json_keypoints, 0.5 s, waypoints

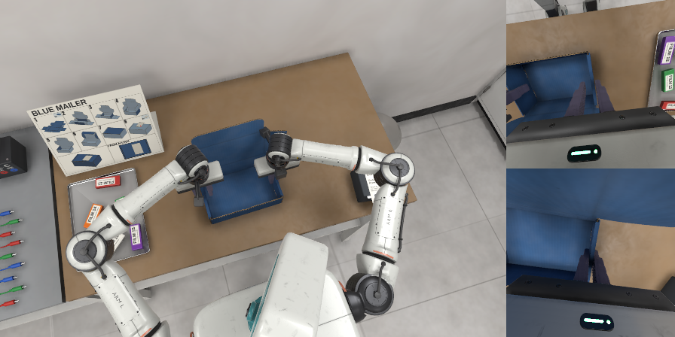R 464 -164 42, 1 0 -100, -1 -100 0, 9. L 462 67 116, 0 0 -100, 1 100 0, 24. Base. Camera 97 40 1181, 35 -12 -93, -31 -95 1
{"right": {"points": [462.0, -163.4, 161.9, 463.8, -149.1, 41.9, 463.6, -178.0, 41.9]}, "left": {"points": [461.5, 67.1, 235.6, 462.4, 89.0, 115.6, 461.8, 45.0, 115.6]}, "base": [0.0, 0.0, 0.000]}

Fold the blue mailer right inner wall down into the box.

{"right": {"points": [463.1, -162.8, 146.9, 463.3, -149.0, 26.9, 463.1, -175.6, 26.8]}, "left": {"points": [463.4, 66.4, 234.6, 463.9, 88.4, 114.6, 463.3, 44.4, 114.6]}}
